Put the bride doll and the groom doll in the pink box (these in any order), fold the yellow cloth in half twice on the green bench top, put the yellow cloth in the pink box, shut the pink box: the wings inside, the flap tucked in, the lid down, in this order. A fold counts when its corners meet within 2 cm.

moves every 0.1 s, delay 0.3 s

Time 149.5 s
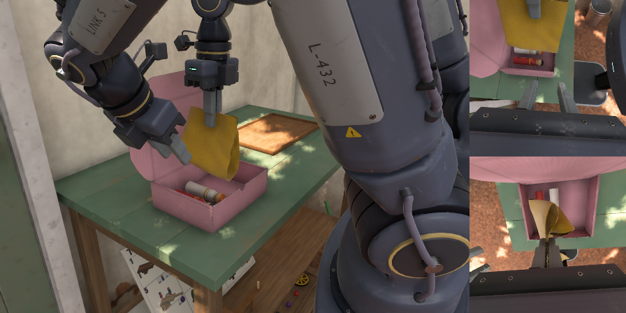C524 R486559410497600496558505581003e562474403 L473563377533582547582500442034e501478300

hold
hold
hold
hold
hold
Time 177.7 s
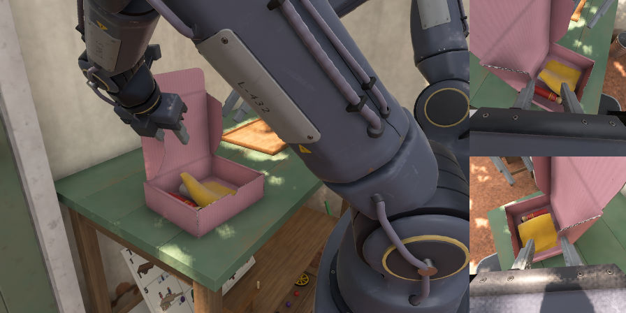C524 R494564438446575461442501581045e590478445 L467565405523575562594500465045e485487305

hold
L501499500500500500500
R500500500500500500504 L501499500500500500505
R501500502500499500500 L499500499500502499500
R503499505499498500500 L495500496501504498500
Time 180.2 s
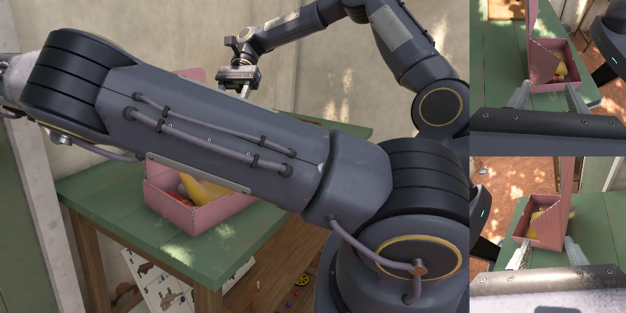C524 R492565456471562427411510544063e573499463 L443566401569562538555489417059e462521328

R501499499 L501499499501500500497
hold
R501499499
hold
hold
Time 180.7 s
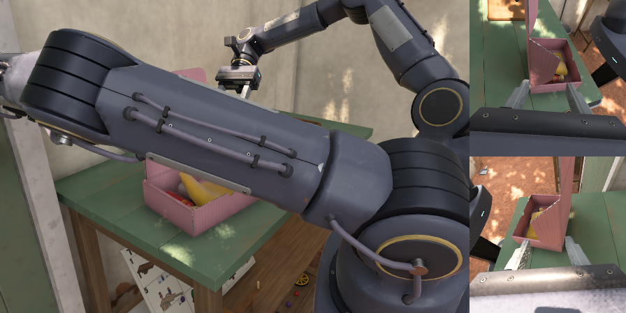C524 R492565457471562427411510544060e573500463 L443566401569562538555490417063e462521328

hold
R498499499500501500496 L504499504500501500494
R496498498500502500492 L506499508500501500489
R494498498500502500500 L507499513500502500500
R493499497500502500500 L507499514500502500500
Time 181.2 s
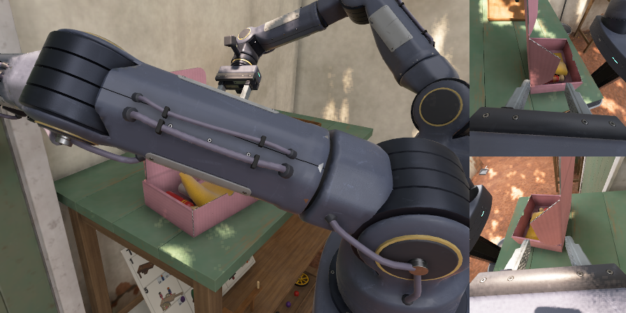C524 R492565456471562427411510544060e573499463 L443566401569562538555490417054e462522327

R492500498500503500500 L506499514500503500500
R493499498500502500496 L506499512
R497499494 L508499508
R500499490 L510499504500500500503
R500498488 L511499502500499500500
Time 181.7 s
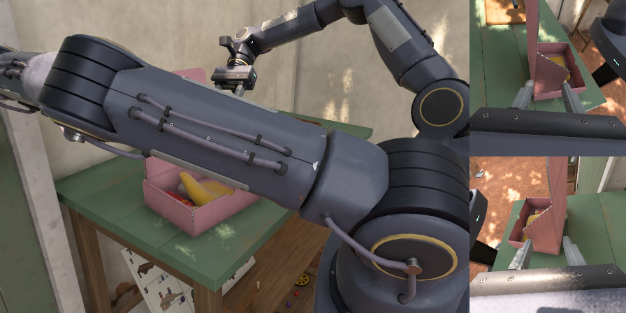C524 R488564456468562428413511547048e572500463 L446565408570562535551490415049e463523333

R498498488500499500500 L511499503
R497499488500498500500 L510499504500498501495
R497500489 L510500505500498500494
R497500490500499500500 L510499505
R497499491500499500503 L509499505500499500500
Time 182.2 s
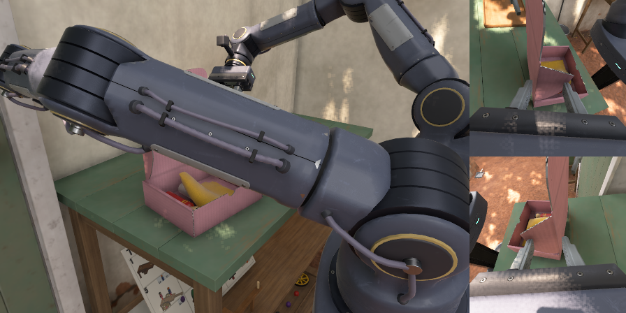C524 R487564451469562428412511546048e571498462 L450565410570562535552490415052e463521333

R497500492500499501500 L508499504501499501494
R498500492501499501500 L508500503501499501497
R500500492502499502496 L508500501501499502500
R501501492502499502500 L508501499502499502500
R504502493502500503500 L508501497503499503500
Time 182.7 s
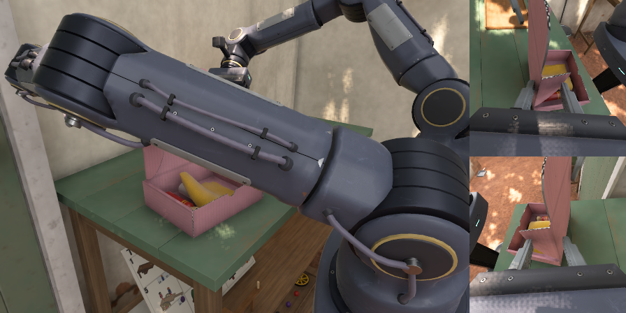C524 R485564447470562427411510545051e570498461 L454566413569562537554490416043e464518331

R505502493503500503506 L508502496503500503497
R507502494503500504500 L508502495503500504496
R507503495503500504500 L508503494503500504500
R505502497 L505502496502500502503
R502500498501500501500 L503501498
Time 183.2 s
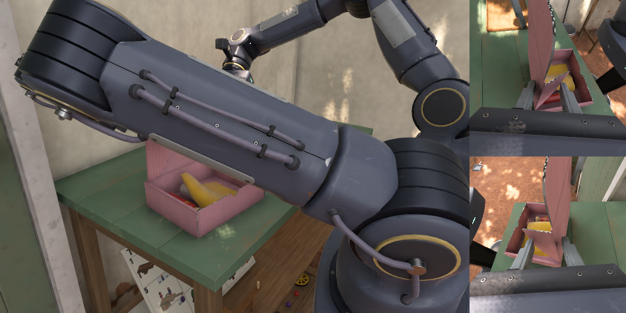C524 R486566443468563430410503544047e573495459 L458567412565564541555497417040e465514325

L501500500500500500500
hold
hold
hold
hold
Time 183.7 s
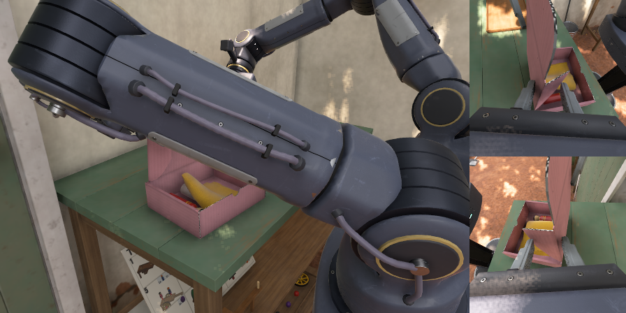C524 R487566442467564431410501544047e574494459 L459567411564564542555500417043e465513323

R503502497501500501500 L503502497501500501500
R505505494502500502500 L506505495502500502504
R506506493503500503500 L507506493503500503500
R506506494504500504505 L507506494503500504500
R506506494504500505500 L507506494503500504500
R507507494504500505503 L507506494504500505500
R506507494504500504500 L507507494504500505497
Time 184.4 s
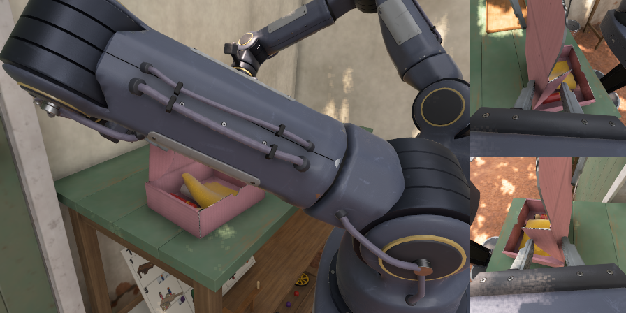C524 R489568440465565433410497544047e576493459 L461569410562565544555504417043e466512320

R506507495504500504500 L506508494504500504500
R505507496503501504500 L506508495503500503515
R504506497503501504500 L505507496502500503500
L504504498501500502503
hold
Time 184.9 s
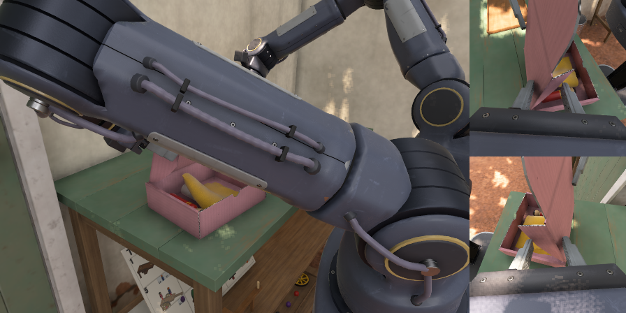C524 R492572438460567437411487543050e580491458 L464573407557566549555514418044e467509313

hold
R501500499500500500504
hold
hold
R501499500500500500497
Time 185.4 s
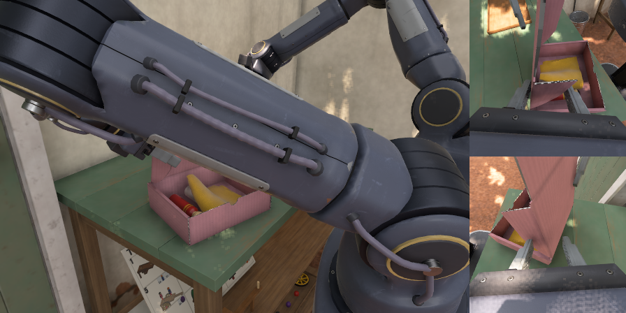C524 R492574437458567439411483543050e581491458 L465574407555567550555517418051e468509311

L501500499500500500497
hold
hold
R500498502
R500497505499501499500 L501500500500500500495
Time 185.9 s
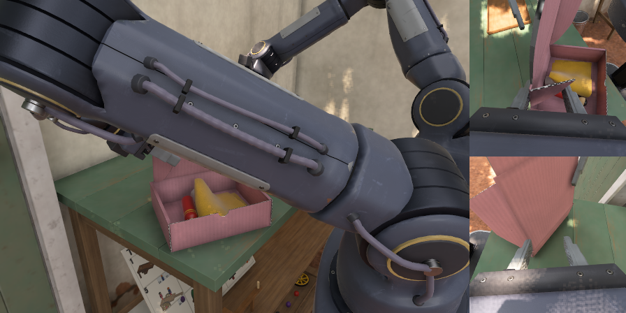C524 R493574437458567439411483543054e581491458 L465574406555567550555517418050e468509311

R501494509497504497500
R502491513494507495503
R504489518492509493500 L500500500
R505489520491511491505 L500500501
R505489520490512490500
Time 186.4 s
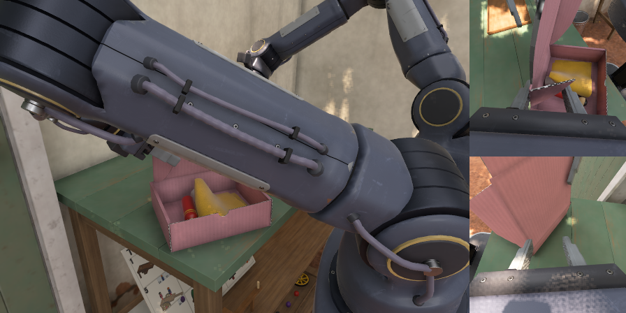C524 R492572440457566438413487547051e581491459 L465574406555567550555517418050e468509311

R505489519489513489503 L499500501
R506490518489513488500 L499500502500500500505
R506491516489512489500
R506494513491510491500 L500501501
R505496510492509492500 L500501500500500501505
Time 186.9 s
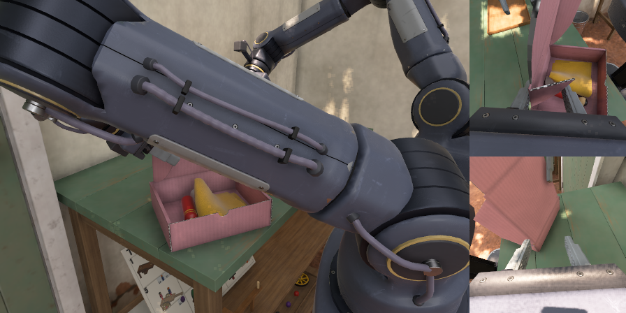C524 R495567450455563436424511564058e583491459 L464574407555567550554517418049e467509311

R503498506
R501499502498502499505 L500501500500499500505
R501500499500500500500
R501499499
hold
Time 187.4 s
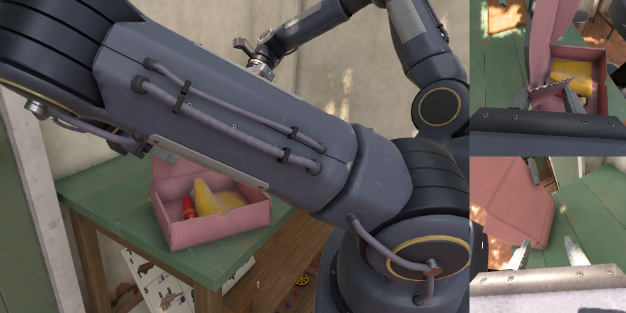C524 R497564456454560435437530572058e583491459 L464574407555567550554517418048e467509312

hold
R500500499500500500497
hold
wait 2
R503499498496502498500
R504499496492504495500
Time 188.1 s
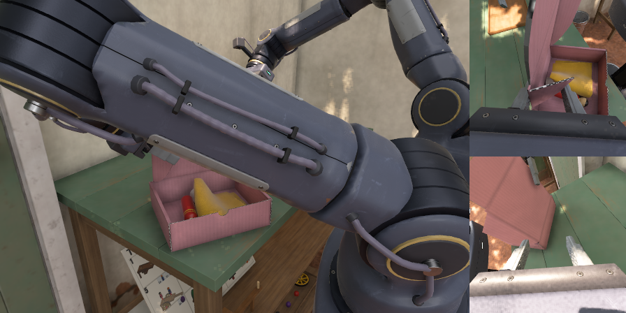C524 R496565456454560435437530572063e583491459 L464574407555567550555517418048e467509312

R506499494489506492500
R507498493486508491500
R508498493485509490500
R507499493485508490500e498502501
R507499492485508490500 L500501499499500500505
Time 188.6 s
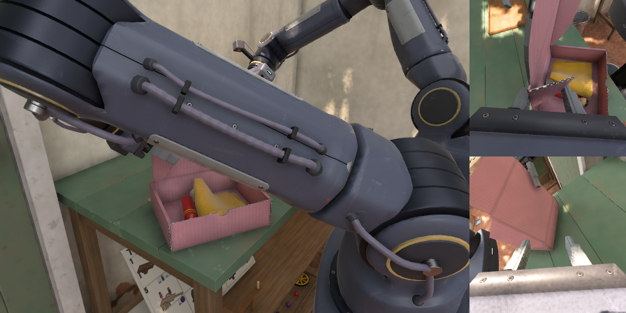C524 R498564454454556431445543571060e583492460 L464574407555567550555517418048e467509312

R506499493485508490500
R506498494485508490500
R506498493485508490500
R507498493485508491500 L500501499500500500500
R507498493485508491495
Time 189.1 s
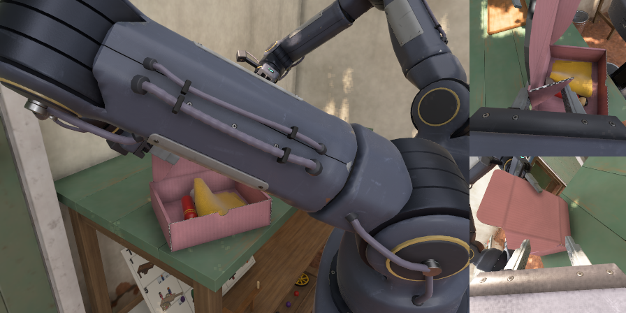C524 R501564451452545424465570563060e584492461 L464574407555567550554517418048e467509312

R507498494485508490500
R506498494485508490500
R506499494485508490500
R506499494485508490495
R506499494485508490500
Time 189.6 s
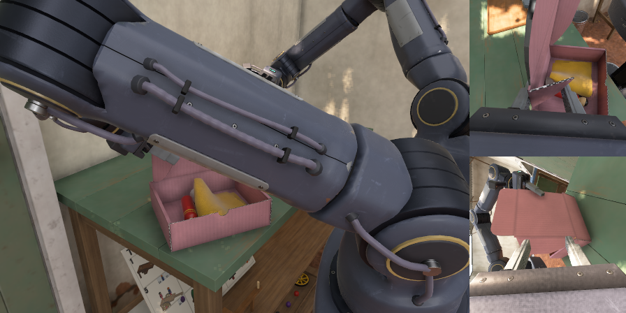C524 R504564448448532421487588545057e585493462 L464574407555567550554517418048e467509312

R506498494485508491500
R506498494485509491500
R506498494486508490500
R506499494486508490500
R505499495485508490503
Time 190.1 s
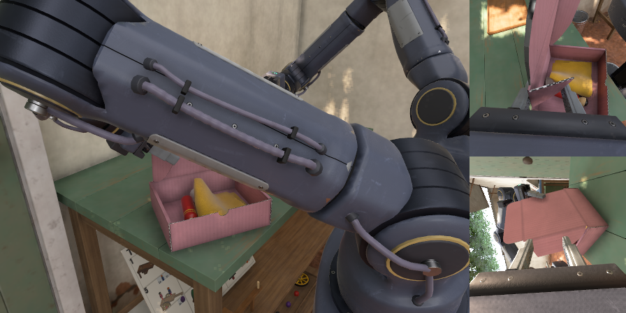C524 R507563445441521422508598519050e587493462 L464574407555567550554517418048e467509312

R505500495485508490500
R505499494485508490495
R505499492485508490495
R504498491485508491500
R503498491485508491495
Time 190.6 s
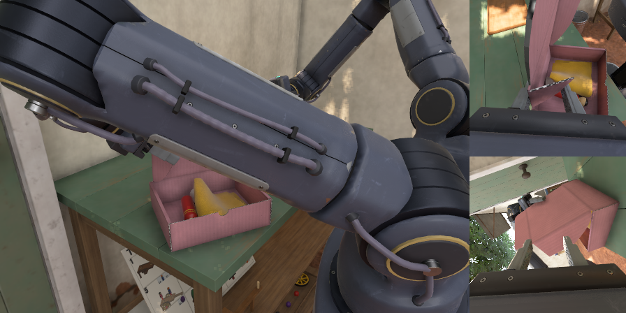C524 R510563443433512427527596491053e590493462 L464574407555567550554517418048e467509312

R503498491485509490500
R503498490485509490500
R503498490486508490495
R503498490485508490495
R503499490485508490500
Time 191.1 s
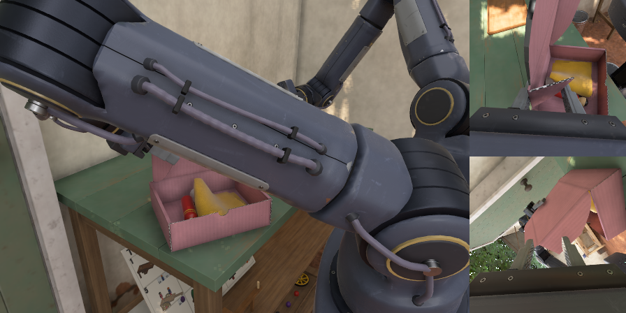C524 R511563438423506436539583461046e592491461 L464574407555567550554517418048e467509312

R503499490486508491500
R503499490486508491500
R503498490485508491500
R503499490484508490500
R503499490485508490500
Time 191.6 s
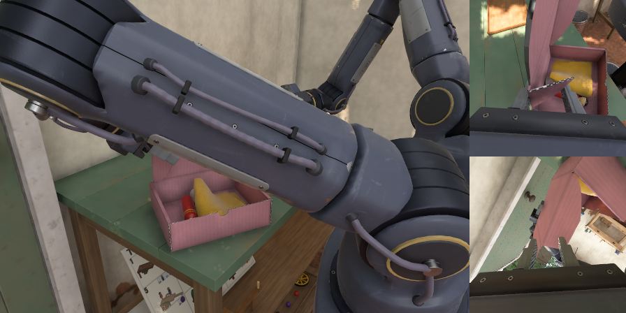C524 R512562433416505446544562436036e594489459 L464574407555567550554517418048e467509312

R503499491486508490500
R503499492487507491500
R503499494490506493500
R502500496494503496500
hold
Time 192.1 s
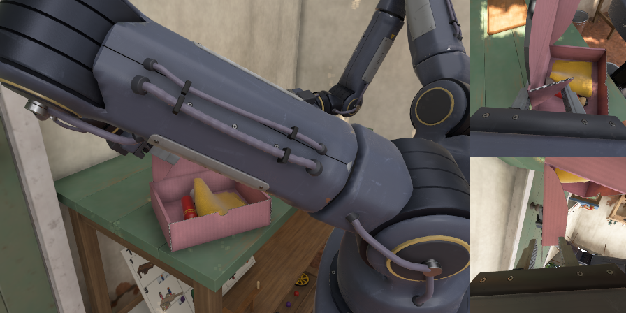C524 R514562429410507458542534416036e596486456 L464574407555567550554517418048e467509312

hold
hold
R499499499
R496499497
R492500495
R489500494
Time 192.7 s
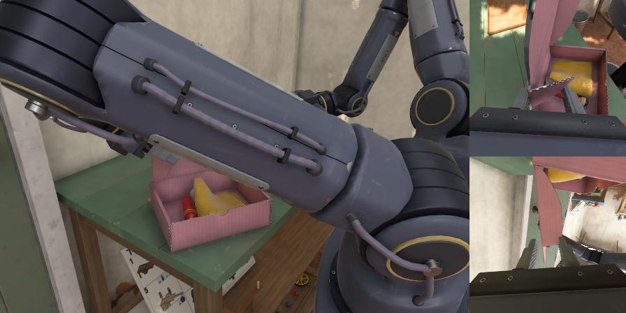C524 R514562427409508460540526412036e597484455 L464574407555567550554517418048e467509312

R488500493
R488499493
R488499494
R488499494
R488499494
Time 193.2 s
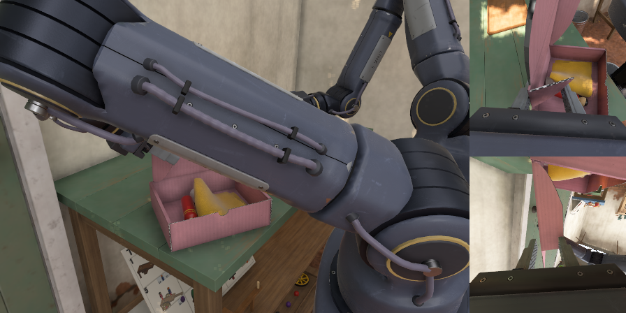C524 R509562425409508460540526412036e594485455 L464574407555567550554517418048e467509312

R489500494
R491500495
R494499496
hold
L501501500500500500505
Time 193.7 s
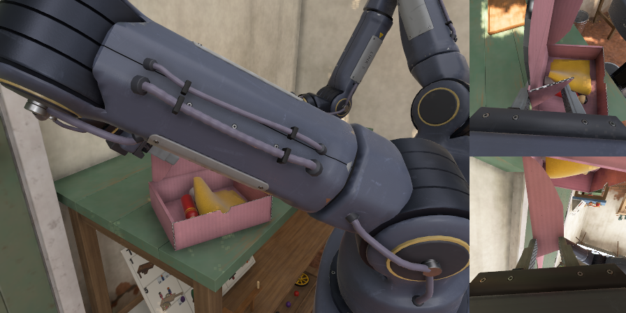C524 R503562422409509460541526412036e589487456 L464574407555567550554517418048e467509312

L501500500500500500505
L501500499500500500505
hold
hold
hold
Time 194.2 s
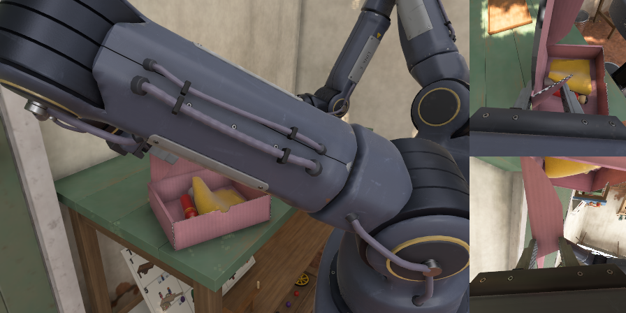C524 R502562422409508460540526412036e588487456 L464574407555567550554517418042e467509312

hold
R501500500 L501500500501501501504
R501499501 L500501500502502502500
R501499503500499500500 L500501501503503503504
R501499504500498500500 L499501502503504504500
R500499503500497500500 L499500502503504504494
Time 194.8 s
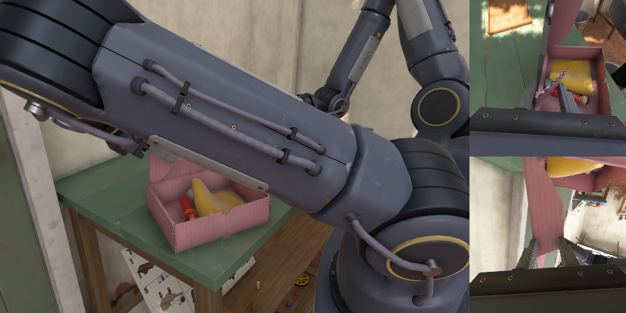C524 R502562422409508460540526412036e588487456 L464574407555567550554518418034e467510312

R498499503500497500500 L499499503503503503500
R497499502500497500500 L499499503502502502494
R497499502 L499498503
R498498502500498501500 L500499503500500500494
L500498503
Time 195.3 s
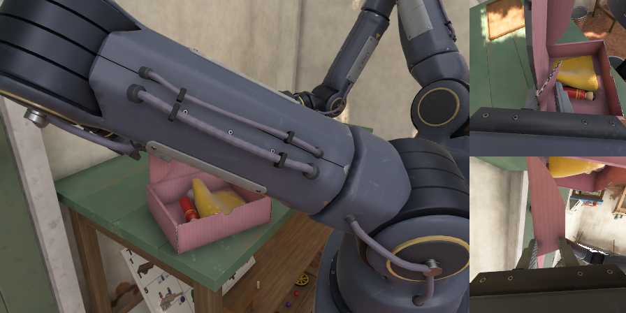C524 R501562423410508457544526414036e589487456 L463575408555567551547525416023e466511312

R500499501 L500499502500500500496
L499499502
L500499502500500500497
L500499502
L500498501
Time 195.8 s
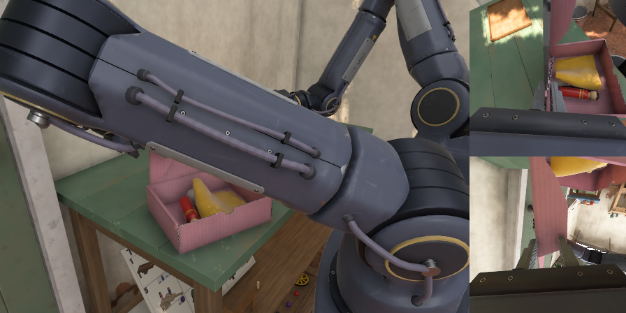C524 R500561424411508454546526415036e588487457 L462574410555567550547526415007e466512314

hold
hold
hold
R500500501500498499500
R499500503499497499500
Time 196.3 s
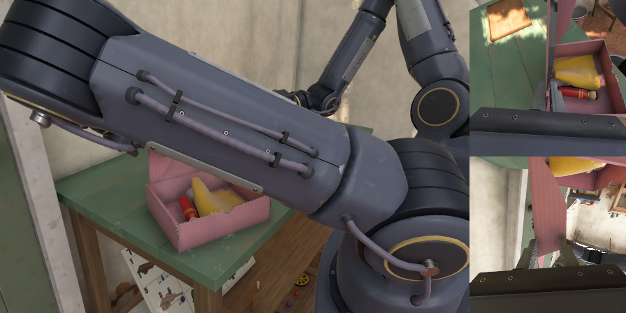C524 R500561424411508454546526415036e588487457 L462574410555567550546525415007e466512315

R498499504498497499500
R498499504498497499500
R497500501499498499500
R496500499
R494500496
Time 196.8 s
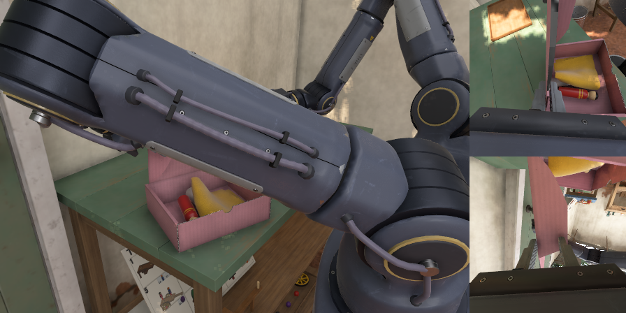C524 R499561426413508451550524417036e588488457 L462574411555567550547525415007e466512315

R493499495500500500500
R492499494
R492499493
R492500493
R492500493
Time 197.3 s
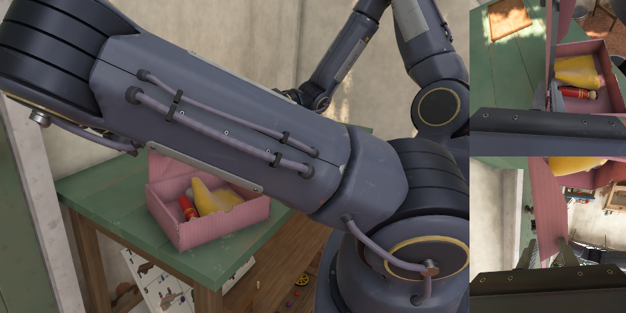C524 R496562425414509449551523417036e586489458 L462574410555567550547525415007e466512315

R494500494
R496500495
hold
R499499499
hold
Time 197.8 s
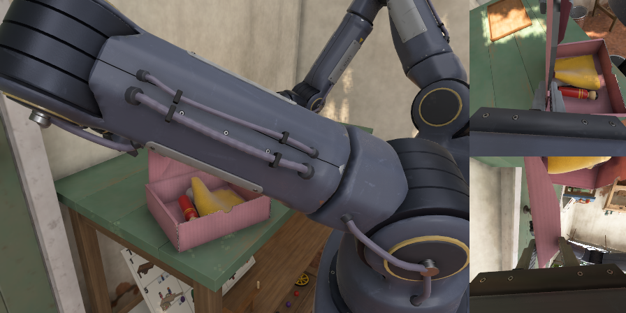C524 R492562422414508449551523417036e583490458 L462574410555567550546525415007e466512315

hold
R501499499500500500493
R500499500
R499499500500500500492
R498499501
R498499502
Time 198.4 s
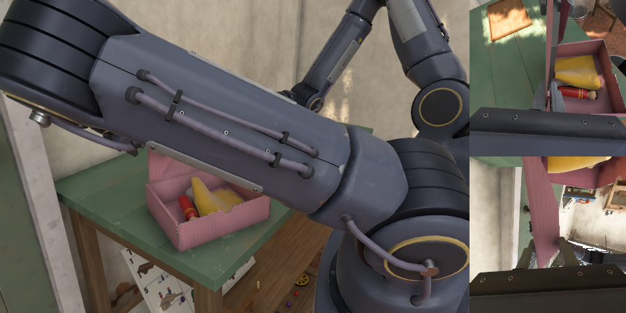C524 R492562421414509449551523417036e582490458 L462574411555567550547525415007e466512315

R498499502500500500492
R498498503
R499499502500500500492
R499498502 L501499500
R499499501500500500495
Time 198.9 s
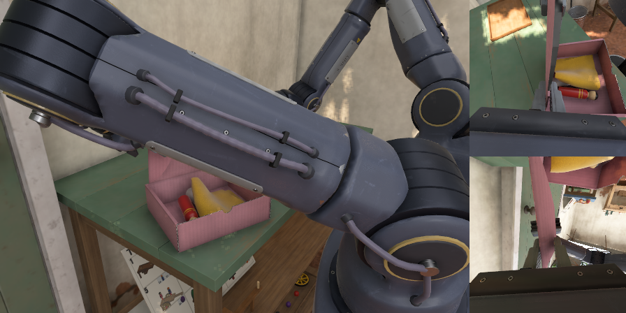C524 R490561422414509449552523417021e582490458 L462574410555567550547525415007e466512315

R499499502
R500499501500500500497
hold
hold
R500499500
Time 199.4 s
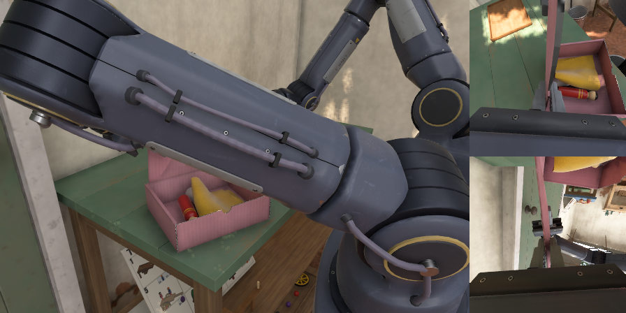C524 R490561424414509449552523417006e582490458 L462574411555567550547525415007e466512315

hold
hold
L502499500500500500509
hold
hold
L501500500501499501500
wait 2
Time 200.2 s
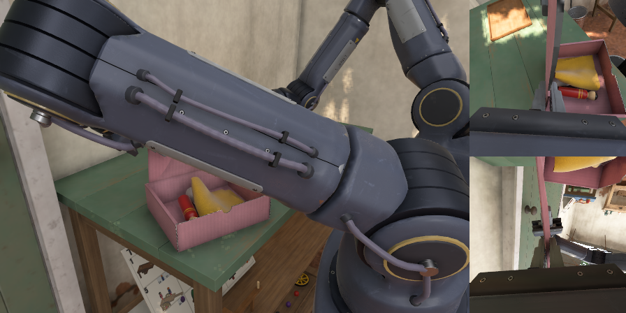C524 R490561424415509449552523418006e582490458 L462574411555567550547525415009e466512315

L502499499500500500510
L502499498
L501499496500500500508
L500497494
L498495492500500501506
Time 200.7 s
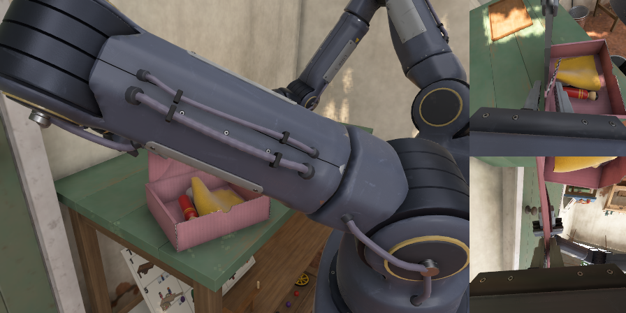C524 R489561424414509449552523417006e582490458 L462574411555567551547525416026e466512315

L497492490
L495491489
L494489488
L493488488
L491486488
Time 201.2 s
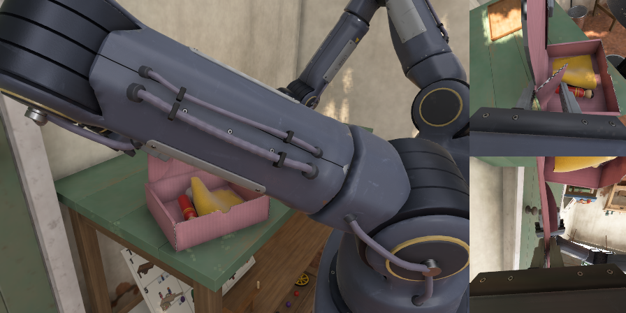C524 R489561424414509449551522417006e582490458 L461572408554567550547526415040e467510312

L491486489
L492488490
L494492493
hold
hold
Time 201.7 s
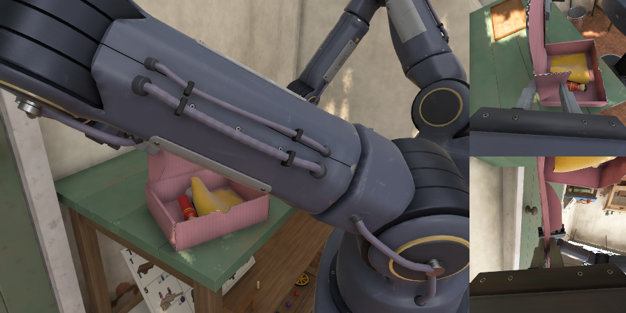C524 R489561424414509449551523417006e582490458 L456566401554567551547526416040e468508308

hold
R501499500
L501499500500500500503
L500498498
R501499501501499501500 L499496497500499500495
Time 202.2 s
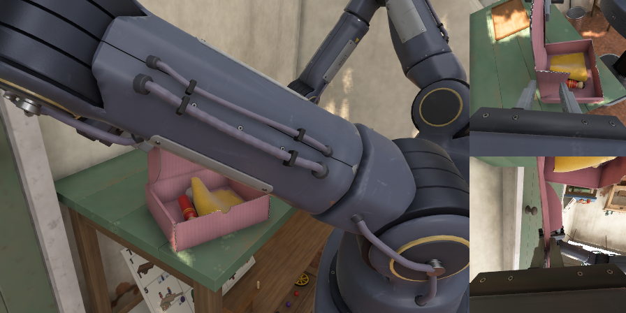C524 R489561424414509449551522417006e582490458 L455564400554567550547526415040e469508308

R502500501502498502500 L498492493
R502500501503498503500 L497489491499498501500
R502500501504497503500 L498486489498497502500
R502501501505496503500 L499484488498495502492
R503502501505495504500 L503481489498494503500
R503502501506495505500 L507480492498494503492
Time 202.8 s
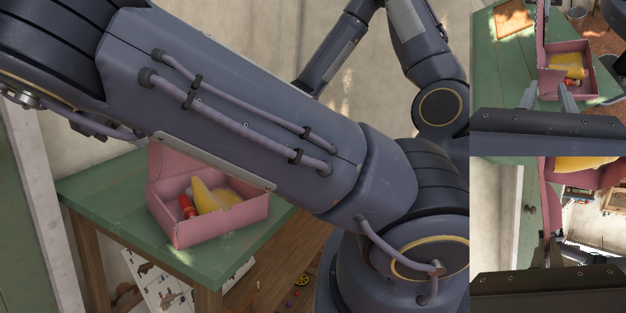C524 R490561424415508447553526419006e582490458 L453561397553568551549525416035e470506307

R504502502506495505500 L512479496497494503500
R504502502507494506500 L515480498497493503492
R504502502507493506500 L518480500497493503500
R504503503507493507500 L519481501497493503496
R504504504507494507500 L520484503498493503500
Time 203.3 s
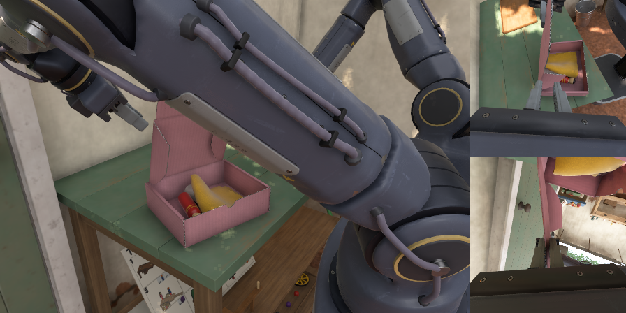C524 R491562425420509441558537427006e581492459 L456552393544573553556524421012e478496301

R505504504507494507500 L520488506498493503497
R505504504507493507500 L522492508498494503500
R505505505507493507500 L523495510498494503500
R505505505506494507500 L524497512498495502500
R505505505506494507500 L524498513498495502500
